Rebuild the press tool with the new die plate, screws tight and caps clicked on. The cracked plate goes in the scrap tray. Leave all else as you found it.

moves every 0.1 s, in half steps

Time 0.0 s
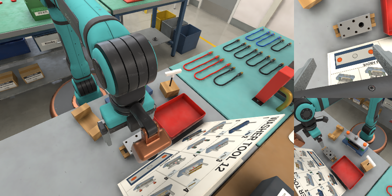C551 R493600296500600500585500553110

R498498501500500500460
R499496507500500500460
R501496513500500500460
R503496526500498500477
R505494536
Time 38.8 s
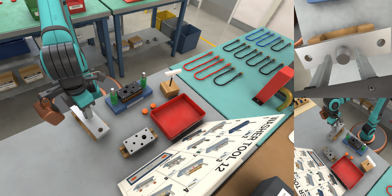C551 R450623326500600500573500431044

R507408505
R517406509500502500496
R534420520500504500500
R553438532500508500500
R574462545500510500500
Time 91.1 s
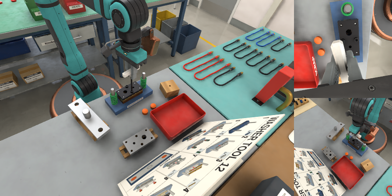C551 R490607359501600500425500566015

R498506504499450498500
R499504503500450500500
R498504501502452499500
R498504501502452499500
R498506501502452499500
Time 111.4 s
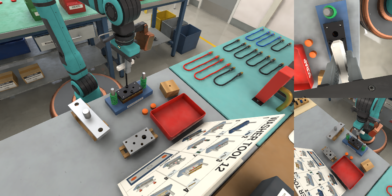C551 R484606367500600500431500572015

R498506501500492500500
R498506501500488500500
R498504501500484500500
R498504501500482500500
R498506501500482500500
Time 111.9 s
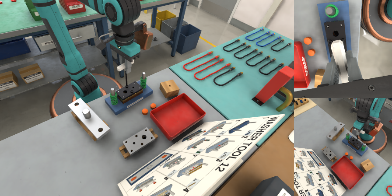C551 R484606367500600501425500567015

R498506501500482500500
R498504501500482500500
R499504503498480501500
R499506503498480501500
R499506503498482501500
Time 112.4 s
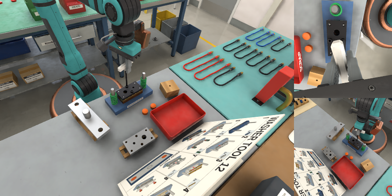C551 R484606367500600500417500556015

R500504500500482500500
R498504501500482500500
R500504500500482500500
R498506501499482498500
R498506501499482498500
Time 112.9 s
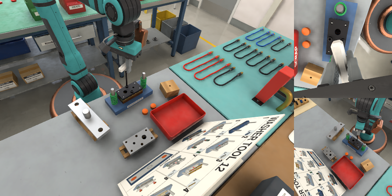C551 R484606367500600500411500545015

R500504500500482500500
R500504500500482500500
R500504500500482500500
R498502501499482498500
R499502503497482499500
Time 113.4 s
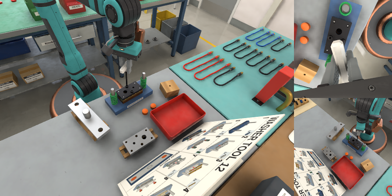C551 R484607367500600501406500533015

R498502504497482499500
R498504501500482500500
R500504500500482500500
R498504501500480500500
R500504500500480500500
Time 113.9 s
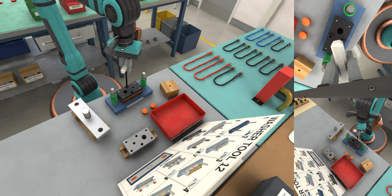C551 R484607367500600501402500521015

R500504500500480500500
R500504500500482500500
R501504502498482501500
R499504503497482499500
R498506501499482498500
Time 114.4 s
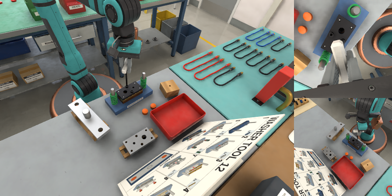C551 R484607367500600500400500508015

R500504500500482500500
R500504500500482500500
R500504500500480500500
R498506501499480498500
R498506501499482498500
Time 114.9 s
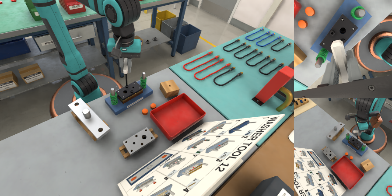C551 R484607367500600501400500494015

R501504502498482501500
R501504502498482501500
R500504500500482500500
R498504501499482498500
R498506501499482498500
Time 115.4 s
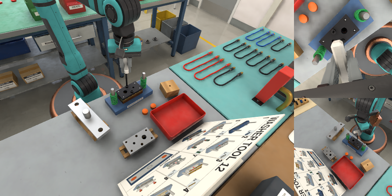C551 R484607367500600501402500481015

R501504502498482501500
R500504500500484500500
hold
hold
hold
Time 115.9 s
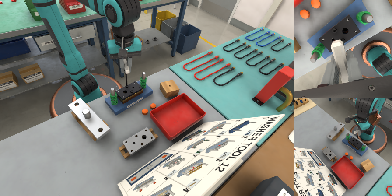C551 R484607367500600501404500472015

hold
R499506503497494499500
R499506503497488499500
R498504501499484498500
R500504500500482500500
R500504500500482500500
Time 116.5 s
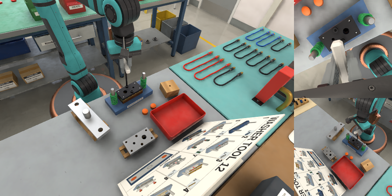C551 R484607367500600501407500463015

R501506502498482501500
R500504500500482500500
R500504500500482500500
R500506500500482500500
R498504501499482498500
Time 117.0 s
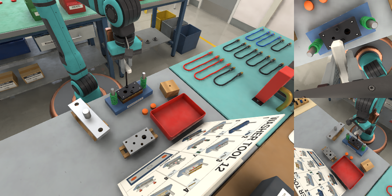C551 R484607367499600501412500452015

R498504501499484498500
R498506501499486498500
R501506502498490501500
hold
hold
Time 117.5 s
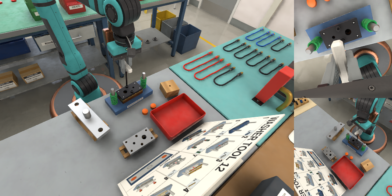C551 R484607367499600500417499445015

hold
R500500500
R500496500
R500488500
R498480501499500498500
R498472501
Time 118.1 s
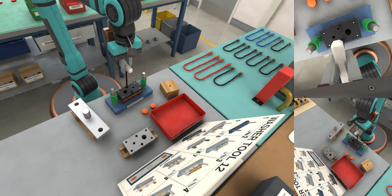C551 R484605366499600501417499445015

R498466501
R498474501
R498480501
hold
hold
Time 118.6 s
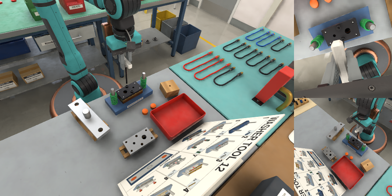C551 R484601366500600500417500445015

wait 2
R501496502500504500500
R501496502500508500500
R503494501500514500500
R504494500500520500500
R506490499500528500500
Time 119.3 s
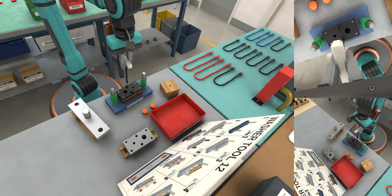C551 R485601366499600500413500450015

R506490499500536500500
R506488499499542498500
R506488499499546498500
R508486498499548498500
R511488499500548500500
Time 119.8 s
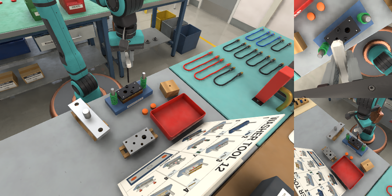C551 R486599366500600500402500478015

R510488497502548499500
R510488497502548499500
R507486496501550497500
R508486498499550498500
R511486496500550500500
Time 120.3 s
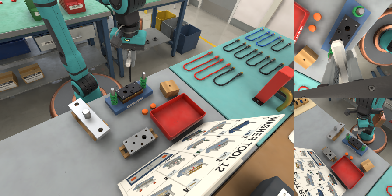C551 R488597365501600501401501514015

R512488498500548500500
R515492498500548500500
R519494501500548500500
R520494502500550500500
R522496502500550500500
